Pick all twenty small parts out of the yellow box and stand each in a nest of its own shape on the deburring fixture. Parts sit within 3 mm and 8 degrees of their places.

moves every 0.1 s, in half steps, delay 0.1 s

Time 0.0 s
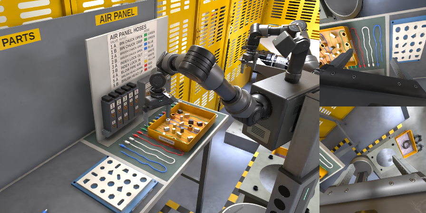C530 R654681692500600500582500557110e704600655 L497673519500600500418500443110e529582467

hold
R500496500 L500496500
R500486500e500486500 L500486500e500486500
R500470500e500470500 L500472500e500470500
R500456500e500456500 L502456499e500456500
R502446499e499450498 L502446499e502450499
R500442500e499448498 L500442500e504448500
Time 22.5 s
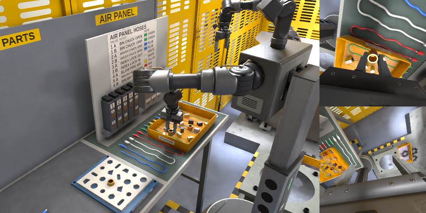C530 R605646700500600500571500571110e659565673 L515712550500600501410500543029e483617505

L411498416
L410500414
L411500416
L414500417
L412500418498498501500
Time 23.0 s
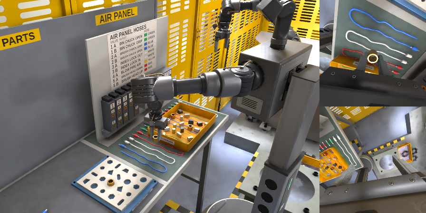C530 R604646700500600500571500571110e659565673 L493710531500600501410500543029e485613477

L411500416e522494434
L408500415e523492442
L411500416
L411500416
L412502418
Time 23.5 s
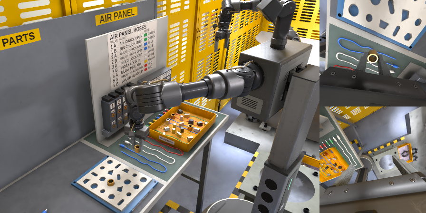C530 R605646700500600500571500571110e659565673 L472710510501600500409501542029e491612460

L411504416
L411508416
L411512416
L412516418e487506524
L413518420e483510539
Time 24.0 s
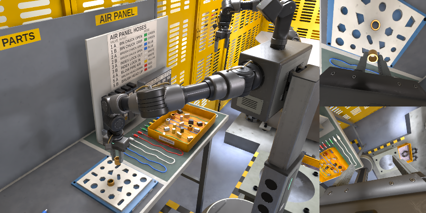C530 R605646700500600500571500571110e660565673 L450712490501600500409501542029e492614457

L414522422e478522555
L423532426e477546568
L435540438498498501500e477566586
L458540463e486560573
L479534484e494544547
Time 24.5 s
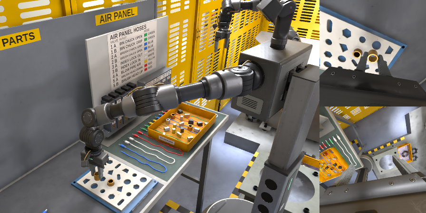C530 R605645700500600500571500571110e660565673 L431718472501600500409501542029e487622471

L495520498e500520518
L501508502501500502500e502512504
Le501502497
hold
L500500500
